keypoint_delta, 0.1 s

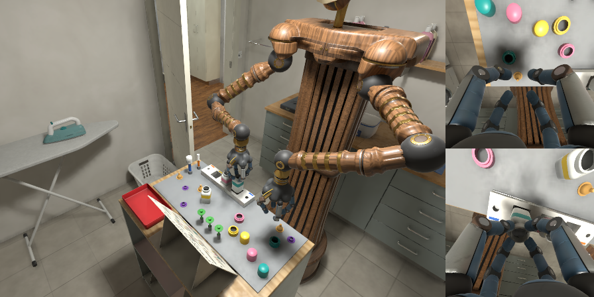R 104 907 1040, 0 100 0, -26 0 97, 34, tips 0 -27 178, 27 0 178, 0 26 178, -27 -1 178. L 250 864 761, 0 100 0, -100 0 5, 50, tips 0 35 179, 35 0 179, 0 -35 179, -35 0 179. Base. Camera 1058, 1 57 82, 100 -2 0

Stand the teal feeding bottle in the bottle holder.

R500504500496500515503500487t500509496i484499492m500484493r516501492 L500500500495500500504500500t500500500i500500500m500500500r500500500 B500500500
